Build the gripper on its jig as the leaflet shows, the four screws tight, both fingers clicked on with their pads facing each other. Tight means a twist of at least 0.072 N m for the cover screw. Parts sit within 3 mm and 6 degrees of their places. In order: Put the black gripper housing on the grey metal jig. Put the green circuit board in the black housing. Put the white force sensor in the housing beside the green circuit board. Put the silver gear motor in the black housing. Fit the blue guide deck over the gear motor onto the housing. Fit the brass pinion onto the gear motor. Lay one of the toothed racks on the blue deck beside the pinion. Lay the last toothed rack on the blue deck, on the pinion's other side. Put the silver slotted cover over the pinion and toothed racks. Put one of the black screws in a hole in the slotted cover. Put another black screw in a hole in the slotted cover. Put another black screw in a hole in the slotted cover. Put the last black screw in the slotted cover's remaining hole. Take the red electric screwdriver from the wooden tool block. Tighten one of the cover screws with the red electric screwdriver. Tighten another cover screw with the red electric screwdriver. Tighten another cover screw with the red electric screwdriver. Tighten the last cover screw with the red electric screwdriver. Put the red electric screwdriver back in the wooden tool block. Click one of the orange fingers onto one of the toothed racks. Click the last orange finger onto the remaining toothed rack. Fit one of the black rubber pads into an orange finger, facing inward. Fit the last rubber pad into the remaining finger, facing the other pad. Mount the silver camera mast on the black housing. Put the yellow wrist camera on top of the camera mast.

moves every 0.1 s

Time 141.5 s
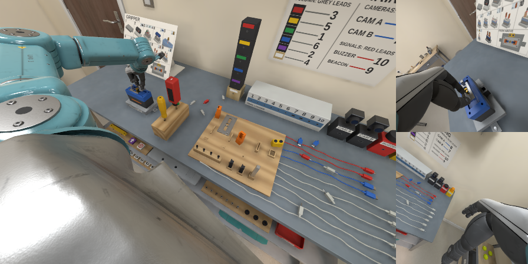C552 R638538210500600500570500571096t515488623i521606624m504606625e599531138 L432606403499600505587503450000t515462624i516441625m506455563e410537333 E545552

L502502502494500503500
L502503503492500505500
L502504503492500505500
L501504501494500504500
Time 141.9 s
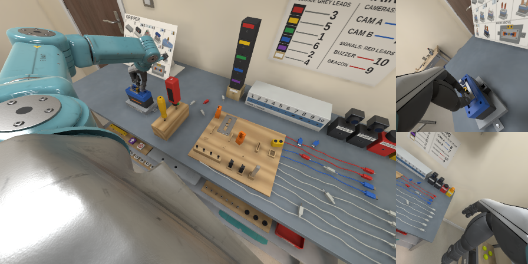C552 R638538210500600500570500571096t515488623i521606624m504606625e599531138 L433607403494600496587503450000t515462624i516441625m506455563e415538336 E545552

L500503500496500503500t503487496
L500503500
L499503499502500499500
L499503498506500496500
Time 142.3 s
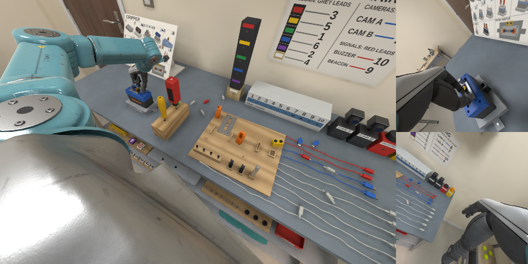C552 R638538210500600500570500571096t515488623i521606624m504606625e599531137 L433609403493600495586503450000t516463624i516441625m506455563e417538337 E545552

L498503496509500494500
L498503496510500494500
L499503497508500495500
hold
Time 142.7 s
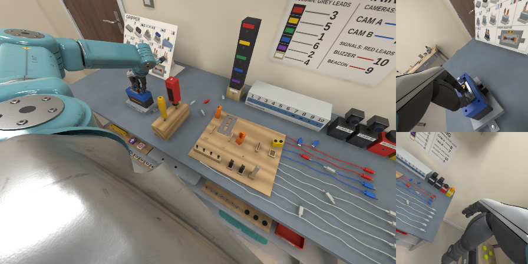C552 R638538210500600500570500571096t515488623i521606624m504606625e599531138 L432610402500600507587503450000t516463624i516441625m506455563e411537333 E545552

L500501500
L500501500
hold
hold
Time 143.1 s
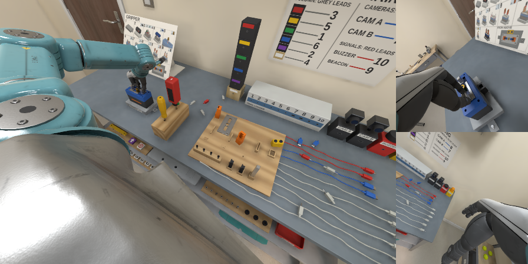C552 R638538210500600500570500571096t515488623i521606624m504606625e599531138 L432610402501600507587503450000t516463624i516441625m506455563e411537333 E545552

L501501500
L501503500
L500504500
hold
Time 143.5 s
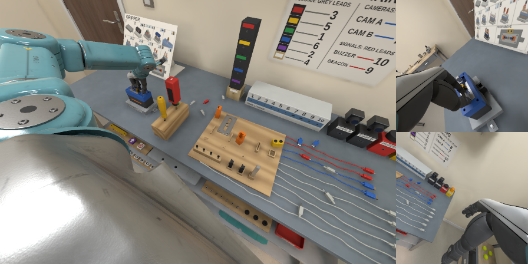C552 R638538210500600500570500571096t515488623i521606624m504606625e599531138 L433611402501600507587503450000t516463624i516441625m506455563e411538333 E545552

hold
hold
L500500500498500501500
L500498502494500502500
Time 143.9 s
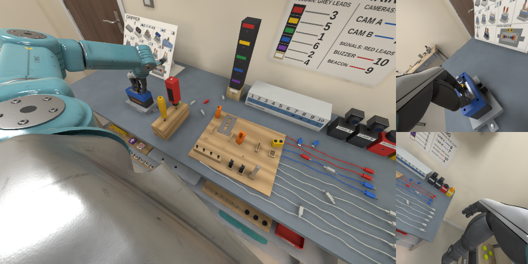C552 R638538210500600500570500571096t515488623i521606624m504606625e599531138 L433611402500600504587502450000t516463624i516441625m506455563e411538333 E545552

L500498503493500502500
hold
L501500500
Lt501487495
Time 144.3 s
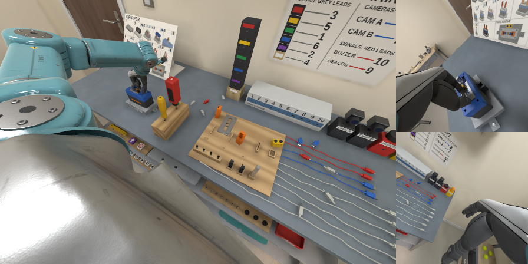C552 R638538210500600500570500571096t515488623i521606624m504606625e599531138 L433611403498600499587501450000t516463624i516441625m506455563e414538335 E545552

L500501500
L500503500
L499504500
hold
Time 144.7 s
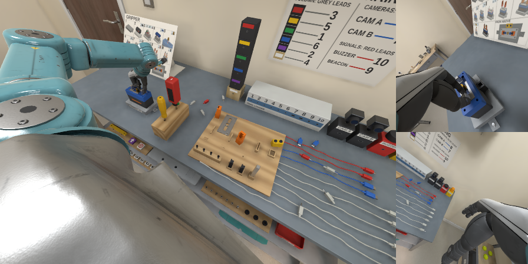C552 R638538210500600500570500571096t515488623i521606624m504606625e599531138 L433612403498600500587501450000t515463624i516441625m506455563e414538335 E545552

L500500500
hold
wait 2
L500501501
hold
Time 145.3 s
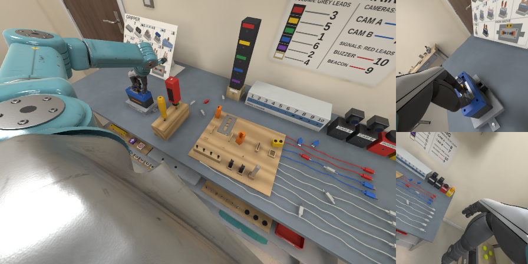C552 R638538210500600500570500571096t515488623i521606624m504606625e599531138 L433611403498600500587501450000t515463624i516441625m506455563e414538335 E545552

Lt501491497i501510497
Lt500497499i500503499
Lt500501500i500499500
Lt500501500i500498500
Lt501502500i500498500
Lt501502500i500498500
Lt501503500i500497500
Lt500504500i500498500m500500502
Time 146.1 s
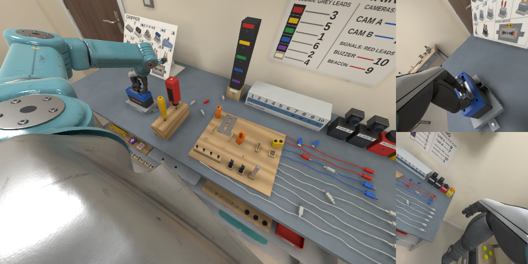C552 R638538210500600500570500571096t515488623i521606624m504606625e599531138 L433612403498600500587501450005t515466624i516438625m506455563e414538335 E545552

Lm500501505
Lm500503506
L500499500m500501507
L500495500t500501500
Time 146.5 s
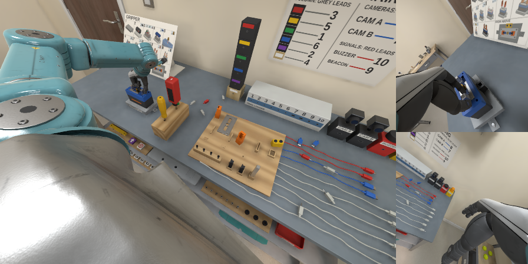C552 R638538210500600500570500571096t515488623i521606624m504606625e599531138 L433612403498600500587501450008t515469624i516436625m507458569e414538335 E545552

L500491500m500499504
L500490500
L501491500m500500502
L501494500m500500502
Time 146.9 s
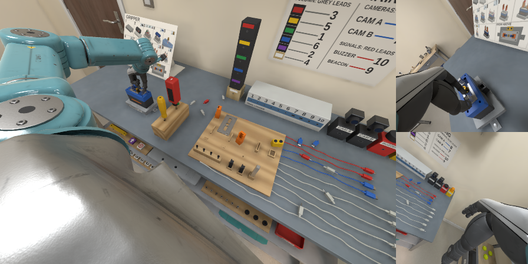C552 R638538210500600500570500571096t515488623i521606624m504606625e599531138 L433608403498600500587501450009t515470624i516436625m507457573e413538335 E545552

L500497500
hold
L500499500
hold
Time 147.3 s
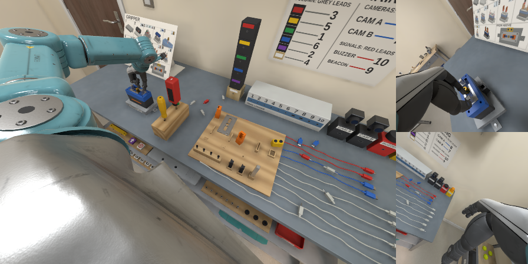C552 R638538210500600500570500571096t515488623i521606624m504606625e599531138 L433607403498600500587501450009t515470624i516436625m507457574e413537334 E545552

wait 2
Li500499500
Lt500505501i499492501
Lt499519502i498479502
Lt500531501i499470501
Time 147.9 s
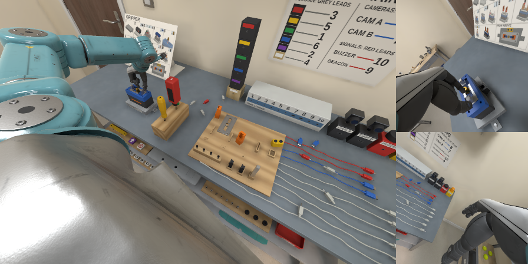C552 R638538210500600500570500571096t515488623i521606624m504606625e599531138 L433607403498600500587501450019t515476625i515428627m507457574e413537334 E545552

Lt500534498i500470498
Lt500526497i501478496
hold
Lt500506499
